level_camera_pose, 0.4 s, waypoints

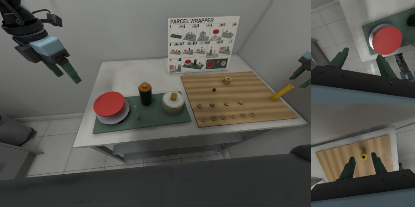R 641 319 351, 20 98 2, 9 0 -100, 44. L -304 234 285, 0 100 0, 92 0 -40, 76. Base. Head -5 54. Camera 457, 0 81 58, 100 0 0
R660580338520598502509500400044 L424559321500600500592500460076 B500500500 E500500

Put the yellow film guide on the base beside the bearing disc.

R660581338520598502509501400044 L424559321501600500592500460076
